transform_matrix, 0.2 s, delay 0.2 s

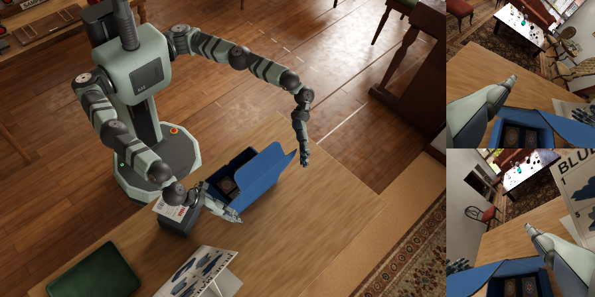R 734 -84 1001, 1 97 -25, 79 -16 -59, 23, tips 47 87 62, 22 121 82, 4 126 89, -15 122 82. L 729 170 1001, 3 -97 -25, -79 -18 59, 26, tips 47 -87 62, 22 -121 81, 4 -129 86, -15 -122 82. Base. Camera 1063 -432 2017, -40 36 -84, 66 75 1
right matrix: 0.609 0.793 0.008 0.734 0.193 -0.157 0.969 -0.084 0.770 -0.588 -0.249 1.001; gripper: 0.023; thumb: 0.047 0.087 0.062; index: 0.022 0.121 0.082; middle: 0.004 0.126 0.089; ring: -0.015 0.122 0.082
left matrix: 0.615 -0.788 0.029 0.729 -0.179 -0.175 -0.968 0.170 0.768 0.590 -0.249 1.001; gripper: 0.026; thumb: 0.047 -0.087 0.062; index: 0.022 -0.121 0.081; middle: 0.004 -0.129 0.086; ring: -0.015 -0.122 0.082
base: 0.000 0.000 0.000

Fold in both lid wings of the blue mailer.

right matrix: 0.608 0.794 0.008 0.732 0.192 -0.157 0.969 -0.084 0.770 -0.588 -0.248 1.001; gripper: 0.024; thumb: 0.047 0.088 0.062; index: 0.022 0.121 0.081; middle: 0.004 0.129 0.085
left matrix: 0.614 -0.789 0.030 0.728 -0.179 -0.176 -0.968 0.169 0.769 0.589 -0.249 1.001; gripper: 0.025; index: 0.022 -0.122 0.080; middle: 0.004 -0.128 0.086; ring: -0.014 -0.122 0.082
